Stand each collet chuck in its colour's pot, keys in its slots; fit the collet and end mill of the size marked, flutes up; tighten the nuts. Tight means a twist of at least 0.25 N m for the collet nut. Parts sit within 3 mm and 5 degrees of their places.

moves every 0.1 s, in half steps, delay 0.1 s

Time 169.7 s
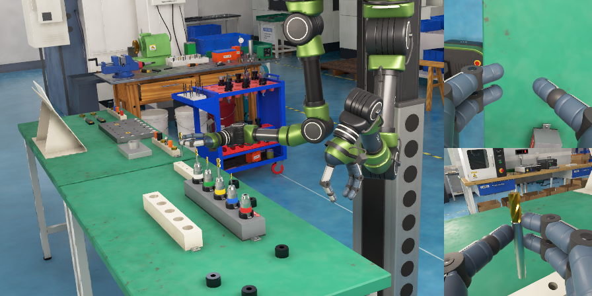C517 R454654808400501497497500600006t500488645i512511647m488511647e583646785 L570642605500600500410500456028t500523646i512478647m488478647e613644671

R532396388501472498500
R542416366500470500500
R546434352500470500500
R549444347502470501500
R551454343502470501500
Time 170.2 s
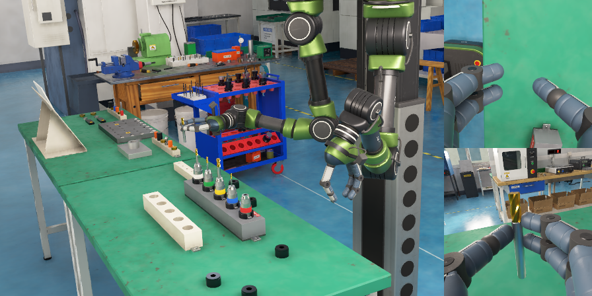C517 R461637782403502478478499597006t500488645i512511647m488511647e593645784 L571642605500600500410500455028t500523646i512478647m488478647e613644671

R552460341499470502500
R555464341499468502500
R556468339499468502500
R558470340500468500500
R562474341500470500500
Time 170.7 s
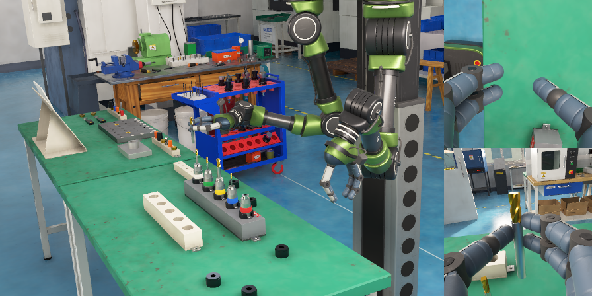C517 R471630749409502459459499591006t500488645i512511647m488511647e600643792 L570642605500600500410500456028t500523646i512478647m488478647e613644671

R564474342500470500500
R567474341499470502500
R568474342499468502500
R572476344499468502500
R573480345499468502500
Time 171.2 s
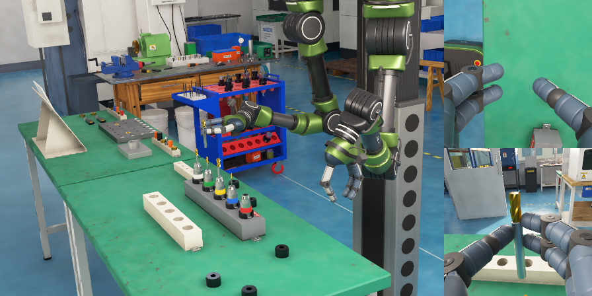C517 R484625717419502441441499581006t500488645i512511647m488511647e594644801 L570642605500600500410500456028t500523646i512478647m488478647e613644671

R576482345499468502500
R576486345500468500500
R578490346500470500500
R578498346498470499500
R578510349497470501500
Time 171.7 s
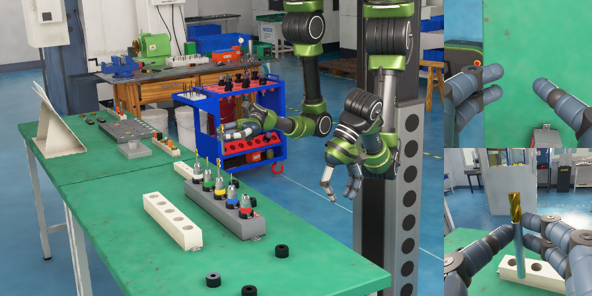C517 R499622686432501426426499568006t500488645i512511647m488511647e581647799 L570642605500600500410500456028t500523646i512478647m488478647e613644671

R572538363497468501500
R559570386497470501500
R541596427498472499500
R523608463498476499500
R512596489498482499500
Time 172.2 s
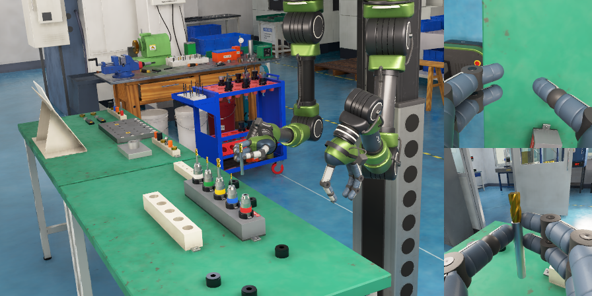C517 R511636665448500415415500552006t500488645i512511647m488511647e574647792 L570642605500600500410500456028t500523646i512478647m488478647e613644671

R504574500
R501544503500494500500
R501522503
hold
hold
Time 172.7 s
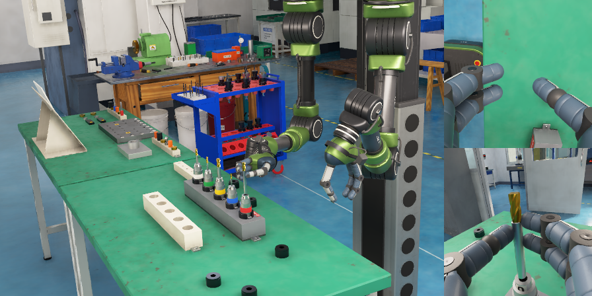C517 R511645664452500412412500548006t500488645i512511647m488511647e574647792 L571642605500600500410500455028t500523646i512478647m488478647e613644671

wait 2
R499498502
R497500501
hold
R499502502
R501502503
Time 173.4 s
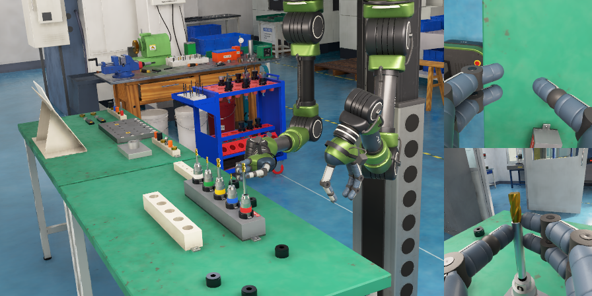C517 R511646664452500412412500548006t500488645i512511647m488511647e573647791 L570642605500600500410500456028t500523646i512478647m488478647e613644671

R501502503
R501504503
R501504503
R501504503
hold
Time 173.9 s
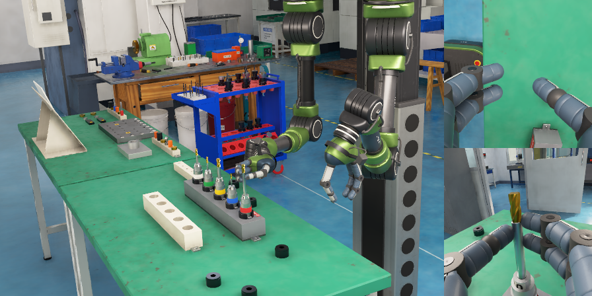C517 R510647664452500412412500548006t500488645i512511647m488511647e573647791 L570642605500600500410500456028t500523646i512478647m488478647e613644671

hold
hold
R502500504
R504502505
R504508505
R503512502
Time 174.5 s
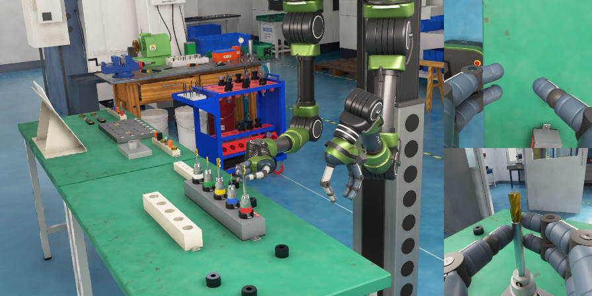C517 R511648664452500412412500548006t500488645i512511647m488511647e574647791 L570642605500600500410500456028t500523646i512478647m488478647e613644671

R502518501
R501522503
R501526503
R501526503
R501522503
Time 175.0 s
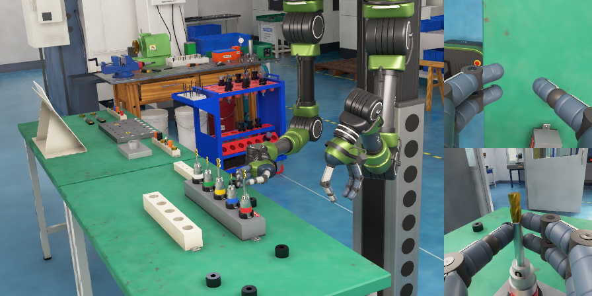C517 R511652664452500412412500548006t500488645i512511647m488511647e573647791 L570642605500600500410500456028t500523646i512478647m488478647e613644671

R501516503
R501510503
hold
hold
hold
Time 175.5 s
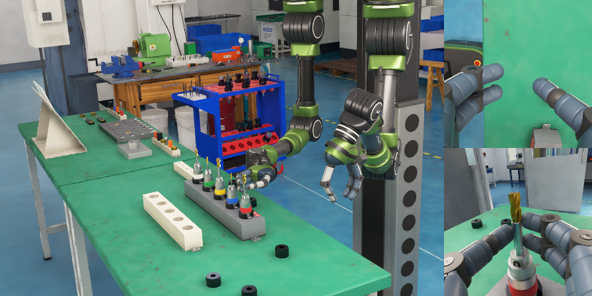C517 R511655664452500412412500548006t500488645i512511647m488511647e573647791 L570642605500600500410500456028t500523646i512478647m488478647e613644671

Rt500504498i500496498m500495498 L484506492t500504500i500496500m500496500
Rt500501499i500499499m500498499 L462516481500498500500t500509500i500491500m500491500
Rt500499500i500501500m500501500 L436530467
R504500505t500498500i500502500m500502500 L414542456500496500500
R512498522t500497500i500504500m500504500 L396550444
R522492544501496503500t500496500i500505500m500505500 L381556437499496502500
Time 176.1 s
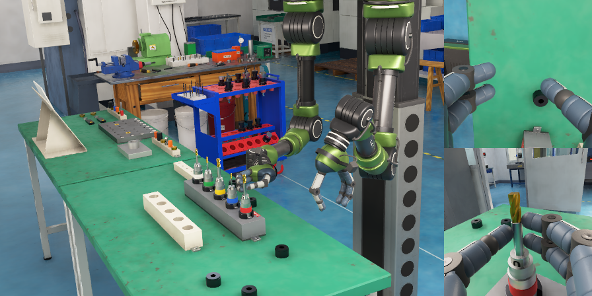C517 R511655665452500412412500548009t500486645i512512647m488512647e574647792 L560647599500600501411500454045t500532646i512470647m488470647e608643666

R521466565509482515500t500492500i500508500m500509500 L373558435497496501500
R510442582518466528500 L370560433497494501500
R485440606528452541500 L368562432
R465454631534444547500m500502499 L367562431499494502500
R449472650539438550500 L367562431
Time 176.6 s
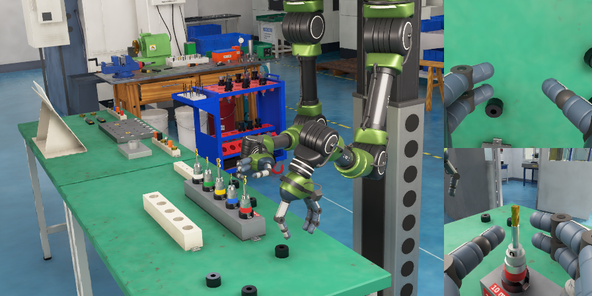C517 R513647679469503405406482530026t500478645i512520647m488521647e577647794 L535659585501600501413501451046t500532646i512469647m488469647e595636656

R444482661540440553500 L370562433497494501500
R443488667532462562500 L383558438
R444492668521488572500 L403554448496496502500
R452492659515502582500 L433548467
R458492646513506588500 L464544482498498503500
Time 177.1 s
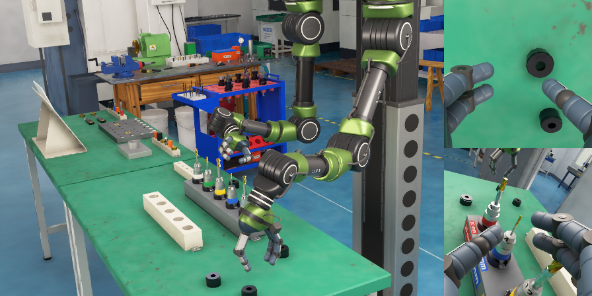C517 R502644710491516402419441498026t500478645i512521647m488521646e573647791 L511672572501600501414501449046t500532646i512469647m488469647e582624645

R464492629519502590500 L484530492
R466494615526496590500
R467494602536490586500
R469494591545486583500 L499502502
R471494583551482577500
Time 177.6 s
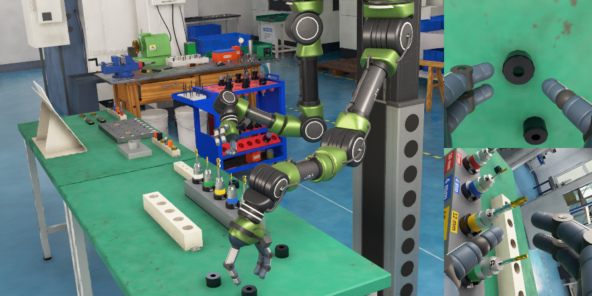C517 R494643734481522404467407485026t500478645i512521647m488521646e579647791 L507677570500600500414500448046t500532646i512469647m488469647e580622644

R474492578559480572500
R478492573563476565500
R477490571568474561500
R476490568572472555500 L502498501
R475490570576470548500
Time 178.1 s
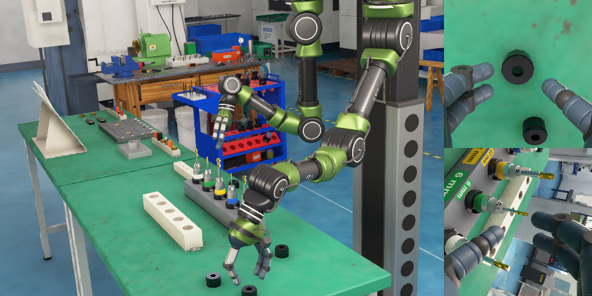C517 R489642749479550416516417447026t500478645i512521647m488521646e575647791 L507677570500600500414500448046t500532646i512469647m488469647e580622644

R474490571582470539500
R472490575585470530500
R469490584587470519500
R464490595588470510500
R458490615584470498500
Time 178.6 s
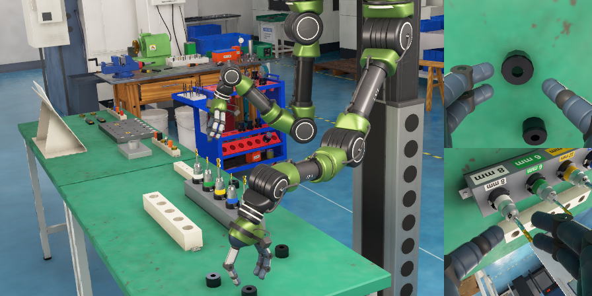C517 R484641764478584450546463419027t500478645i512521647m488521646e565647789 L507677570500600500414500448046t500532646i512469647m488469647e580622644

R452488633578470485500
R444488649564472474500
R443490655549472467500
R446492650532474471500
R453496636523472479500
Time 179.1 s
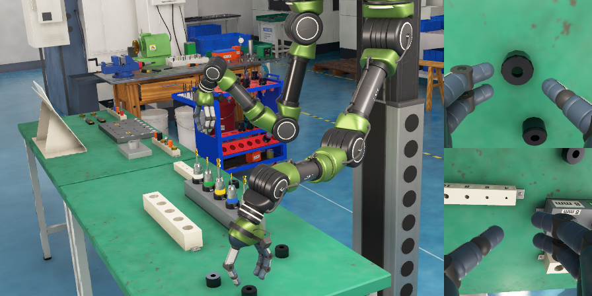C517 R474640791496599489561493421026t500478645i512521647m488521646e546643789 L507677570500600500414500448046t500532646i512469647m488469647e580622644

R466506604516474493500
R479514572514476504500
R490514539511484509500
hold
R500502507
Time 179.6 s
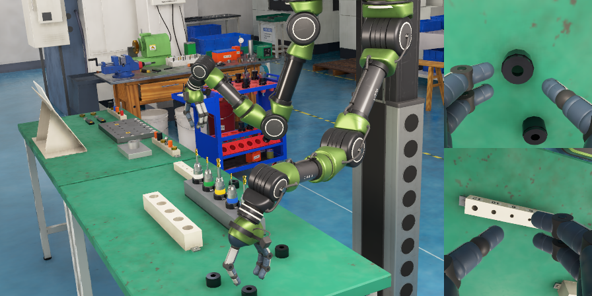C517 R468642809501600499572498430026t500478645i512521647m488521646e545643793 L507677570500600500414500448046t500532646i512469647m488469647e580622644

hold
R501500503
hold
hold
hold
hold
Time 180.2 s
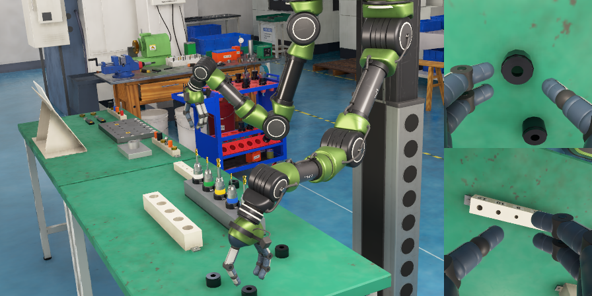C517 R468642809500600500572500431026t500478645i512521647m488521646e546643793 L507677570500600500414500448046t500532646i512469647m488469647e580622644

L501498503
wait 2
L501512503
L502526501
L500540500
L500546500
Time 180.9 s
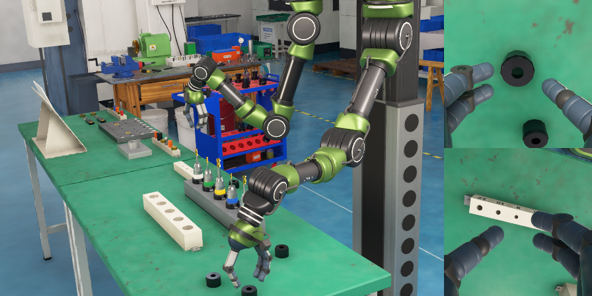C517 R468642809500600500572500431026t500478645i512521647m488521646e546643793 L507680571500600500414500448046t500532646i512469647m488469647e580622644

L502542501
L502534501
L503522502
hold
hold
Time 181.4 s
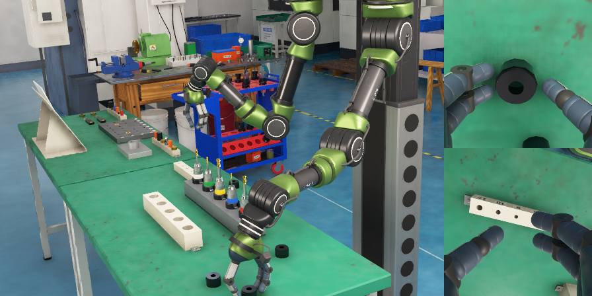C517 R468642809500600500572500431026t500478645i512521647m488521646e546643793 L507687570500600500414500448046t500532646i512469647m488469647e580622644

L502500501
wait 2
Lt500495500i500504500m500504500
Lt500494500i500505500m500505500
Li500505500m500505500
Lt500494500i500505500m500505500
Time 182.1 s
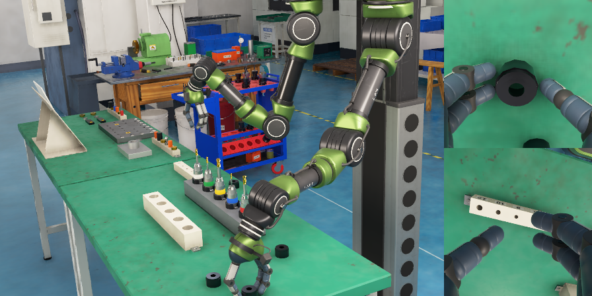C517 R468642809500600500572500431026t500478645i512521647m488521646e546643793 L507687570500600500414500448038t500528646i512473647m488472647e580622644

Lt500494500i500505500m500505500
Lt500499500i500501500m500505500
Lt500497499i500502500m500502500
L502494501t500493497i500505498m500504498
L501476506500502500500t500488496i500508498m500507498
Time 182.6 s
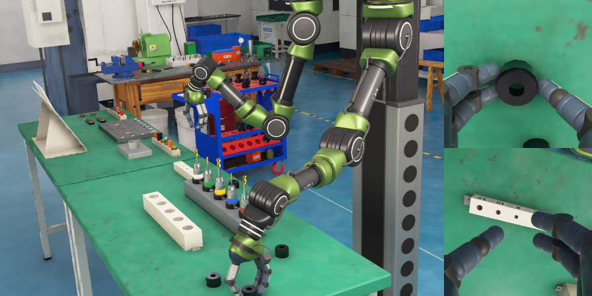C517 R468642809500600500572500431026t500478645i512521647m488521646e546643793 L507687570500600500414500448033t500525646i512475647m488476647e580622644

L502454515500506500500t500488496i500509497m500508497
L502436546500514500500m500509498
L504426580500522500500
L506422615500528500500i500509498
L507420636500532500500
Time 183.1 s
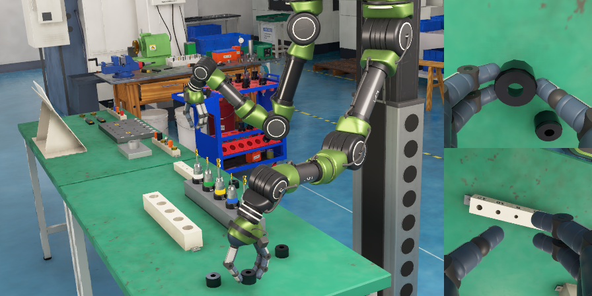C517 R468642809500600500572500431026t500478645i512521647m488521646e546643793 L507676580500600500410500457031t500524645i512475646m488476647e583628651

L508420649500534500500
L508420653501536498500
L508420653501536498500
L508420653503536499500
L507420655503536499500
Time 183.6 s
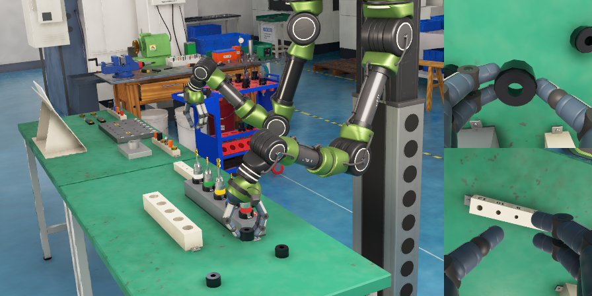C517 R468642809500600500572500431026t500478645i512521647m488521646e546643793 L508660610499600499402499480031t500524645i512475647m488476647e588636665

L507420655503536499500
L507420655501536498500
L508422653501536498500
L508422653501536498500
L509424652503534499500
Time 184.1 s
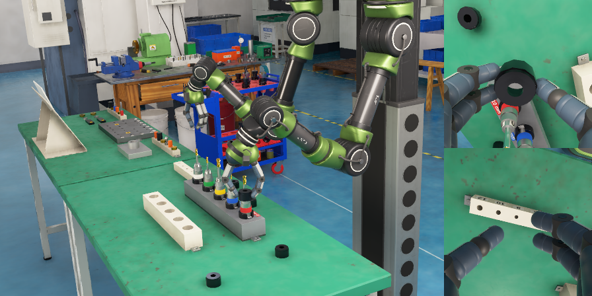C517 R468642809500600500572500431026t500478645i512521647m488521646e546643793 L509645641499600499400500504031t500524645i512475647m488476647e589639674

L508438642503532499500
L507456625503528499500
L505492586501522498500
L504524547501516498500
L503542518
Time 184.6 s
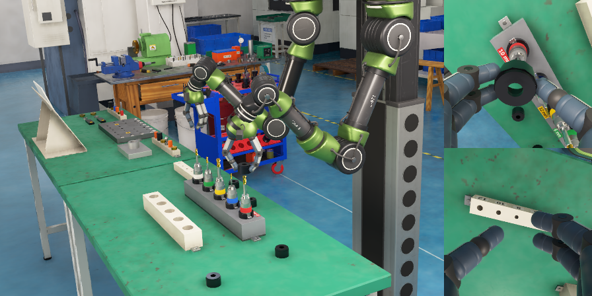C517 R468642809500600500572500431026t500478645i512521647m488521646e546643793 L510639663500600499402500522031t500524645i512475647m488476647e588640680

L501544506
L502530501
L502516501502500501500
hold
hold
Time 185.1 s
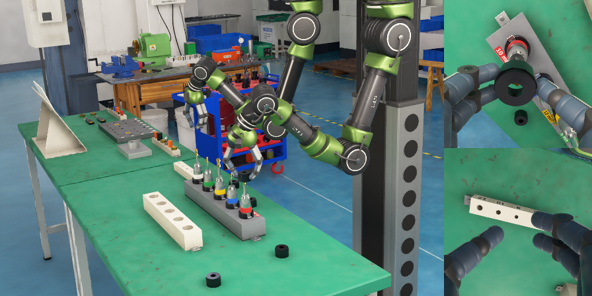C517 R468642809500600500572500431026t500478645i512521647m488521646e546643793 L510644663500600500403500524031t500524645i512475647m488476647e592641681

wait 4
L504498498
Lt500491498i500510497m500509497
hold
hold
L502498497
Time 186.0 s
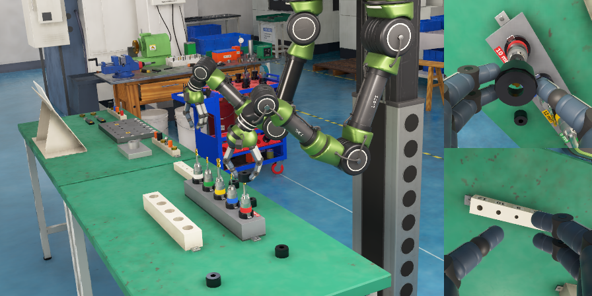C517 R468642809500600500572500431026t500478645i512521647m488521646e546643793 L510645663500600500403500523031t500524645i512475646m488476646e592641681

L500500496
L500502496
L501506498
L503508499
L503510499
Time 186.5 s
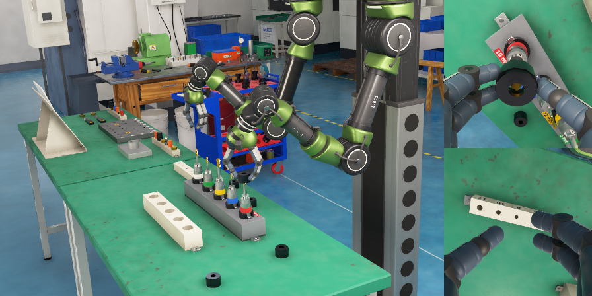C517 R468642809500600500572500431026t500478645i512521647m488521646e546643793 L509645663500600500403500523031t500524645i512476646m488477646e592642681

L503512499
L503516499
L503522499
L503530499
L502534501
